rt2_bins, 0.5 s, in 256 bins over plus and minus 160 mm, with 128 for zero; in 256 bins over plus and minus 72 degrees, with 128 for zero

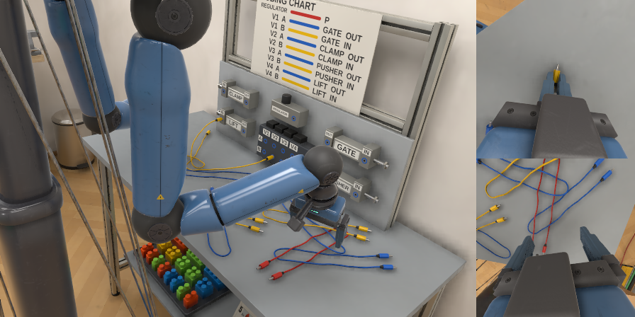R 401 -319 129, 32 12 -94, 35 -94 0, 94. L 368 469 16, -26 23 -94, 66 75 0, 12. Base. Camera -240 -741 702, 59 65 -48, 77 -64 8

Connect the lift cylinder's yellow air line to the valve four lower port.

0 128 128 128 128 128 128 0 129 125 160 128 128 125 255 128 128 128
